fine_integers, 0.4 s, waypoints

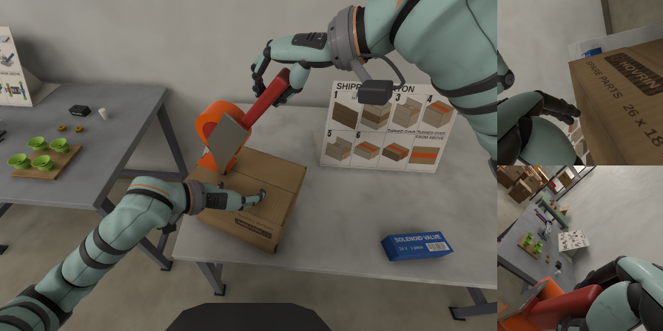R 425 -31 435, 22 30 -93, 41 84 36, 16, tips 14 23 105, 18 51 105, 4 52 105. L 391 19 211, 76 -31 -57, 34 94 -5, 81, tips 13 11 103, 18 -89 104, 4 -89 105. Base. Head 0 45. Camera 121 1 620, 64 0 -77, 0 -100 0
42490,-3091,43495,6762,28698,5199,1636,1363,2261,10463,1843,5131,10486,400,5183,10479,39084,1907,21055,3477,21621,-2515,8060,1303,1062,10323,1813,-8892,10426,356,-8926,10538,0,0,0,-11,7810

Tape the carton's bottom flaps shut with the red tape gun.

39903,-8619,43055,6711,28648,5402,162,1417,5268,9257,1615,2688,9228,409,4486,10253,38374,2353,19694,4227,21545,-2913,8060,1350,1065,10355,1810,-8932,10463,361,-8929,10535,-1,8,1,-8,7809
